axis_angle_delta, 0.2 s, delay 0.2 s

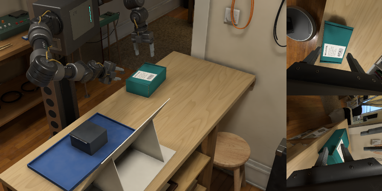R 408 -113 953, 28 83 -48, 15 46 88, 41. L 497 14 1033, 14 -2 -99, 99 -9 14, 84. Base. Camera 1173 -1489 1879, -34 75 -56, 91 41 -1

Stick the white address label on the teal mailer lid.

right position: 2.6 -6.0 3.9; rotation: 0.50 -0.12 0.86 3.4; gripper: 7.3
left position: 2.0 3.3 3.5; rotation: 0.00 -0.99 0.12 1.4; gripper: 10.5
base: 0.0 0.0 0.0
